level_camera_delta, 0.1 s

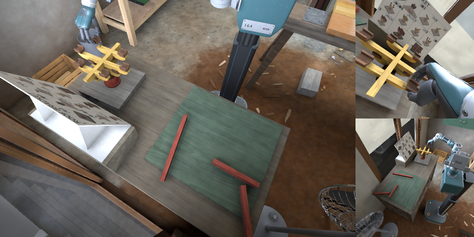R -402 629 771, 0 100 -1, -48 -1 -88, 29, tips 15 24 124, 23 68 125, 6 68 125, -10 43 56, -22 42 51. Base. Camera 1707, 0 88 47, 100 0 0

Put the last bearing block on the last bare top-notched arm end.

R502500500500499499485t502512497i499494499m500494498r500500500l500500500 B500500500
